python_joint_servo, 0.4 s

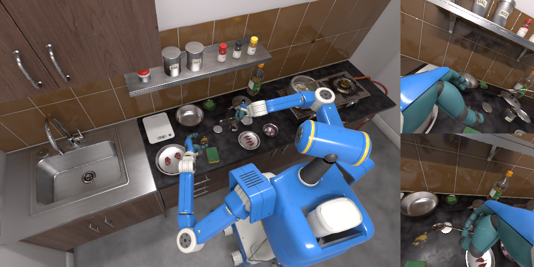R joints 90 37 -74 108 -117 83 -52, 540 76 1059, 2 43 -90, 88 -44 -19, 0, tips 18 35 107, 19 53 108, 6 44 68. L joints -22 54 16 128 73 -35 58, 475 304 1009, 37 -81 -45, -91 -42 0, 73, tips 15 -3 124, 21 -90 126, 4 -91 125. Torso joints 624. Base. Camera -156 522 2105, 52 -17 -84, -28 -96 3
right.servo_j([1.579, 0.650, -1.292, 1.893, -2.049, 1.453, -0.907])
right.gripper.move(0.000)
right.move_thumb(0.018, 0.035, 0.107)
right.move_index(0.019, 0.053, 0.108)
right.move_middle(0.006, 0.044, 0.068)
left.servo_j([-0.392, 0.936, 0.282, 2.236, 1.281, -0.612, 1.005])
left.gripper.move(0.073)
left.move_thumb(0.015, -0.003, 0.124)
left.move_index(0.021, -0.090, 0.126)
left.move_middle(0.004, -0.091, 0.125)
torso.move(0.624)
base.move(0.000, 0.000, 0.000)

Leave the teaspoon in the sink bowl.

right.servo_j([1.548, 0.495, -1.331, 1.840, -2.200, 1.338, -0.854])
right.move_thumb(0.019, 0.040, 0.104)
right.move_index(0.020, 0.048, 0.106)
right.move_middle(0.006, 0.044, 0.064)
left.servo_j([-0.391, 0.936, 0.282, 2.240, 1.275, -0.614, 1.010])
